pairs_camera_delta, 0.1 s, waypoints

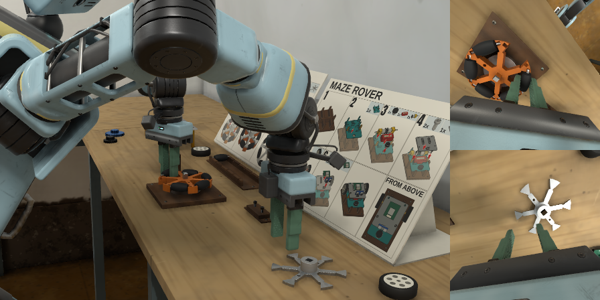R 102 147 935, -2 97 26, 36 24 -90, 46. L -132 49 1296, -2 97 26, -78 -17 61, 20. Base. Camera 430, 2 -97 -26

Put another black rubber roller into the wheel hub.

R: position x=+0 y=+0 z=+0 rotation rx=+0.0 ry=+0.1 rz=+0.1 | L: position x=+0 y=+5 z=+1 rotation rx=-0.2 ry=-0.4 rz=-0.2 grip=-5 | base forward=+0 left=+0 turn_left=+0.0
